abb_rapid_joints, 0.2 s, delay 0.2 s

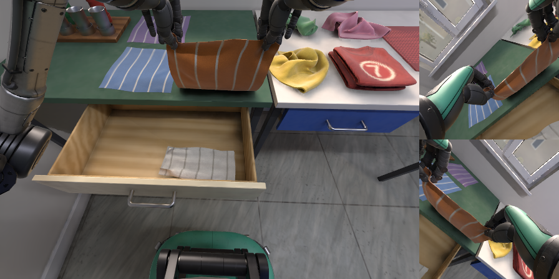R joints 94 47 -59 125 50 -90 56, 544 -97 971, 23 0 -97, 96 18 23, 0, tips 14 45 124, 22 54 127, 4 52 127, -12 47 122, -27 49 109. L joints 73 31 -36 125 35 -104 42, 543 93 971, 23 0 -97, -96 17 -23, 0, tips 16 -44 123, 21 -57 126, 4 -54 125, -12 -50 122, -28 -53 109. Torso joints 134. Base. Camera 198 3 1152, 52 3 -85, 4 -100 -1
T_ROB_R: MoveAbsJ [93.8,46.8,-58.7,124.8,50.3,-89.7,56.1], vmax, fine, tool0;
T_ROB_R: g_MoveTo 0.0;
T_ROB_R: Set_thumb [14.0,44.8,124.1];
T_ROB_R: Set_index [21.9,54.1,126.5];
T_ROB_R: Set_middle [3.6,51.7,126.7];
T_ROB_R: Set_ring [-12.3,47.3,121.8];
T_ROB_R: Set_little [-27.3,49.2,109.5];
T_ROB_L: MoveAbsJ [73.0,30.9,-36.5,124.9,34.8,-104.1,41.9], vmax, fine, tool0;
T_ROB_L: g_MoveTo 0.0;
T_ROB_L: Set_thumb [15.7,-44.2,122.9];
T_ROB_L: Set_index [21.3,-57.2,126.0];
T_ROB_L: Set_middle [4.1,-53.9,124.7];
T_ROB_L: Set_ring [-12.3,-50.4,121.8];
T_ROB_L: Set_little [-27.7,-52.6,109.3];
Set_torso [134.2];
Set_base [0.0,0.0,0.0];

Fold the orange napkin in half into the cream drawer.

T_ROB_R: MoveAbsJ [99.9,38.9,-56.9,117.1,60.1,-98.6,55.6], vmax, fine, tool0;
T_ROB_R: Set_thumb [17.6,66.6,114.4];
T_ROB_R: Set_index [19.9,37.8,120.6];
T_ROB_R: Set_middle [4.3,42.3,121.9];
T_ROB_R: Set_little [-27.2,49.2,109.5];
T_ROB_L: MoveAbsJ [82.9,34.0,-36.8,119.3,50.1,-108.9,43.9], vmax, fine, tool0;
T_ROB_L: g_MoveTo 0.4;
T_ROB_L: Set_thumb [15.9,-50.0,120.6];
T_ROB_L: Set_index [20.4,-50.0,123.3];
T_ROB_L: Set_middle [4.1,-52.1,123.7];
T_ROB_L: Set_ring [-12.3,-49.5,121.8];
T_ROB_L: Set_little [-27.7,-51.7,109.3];
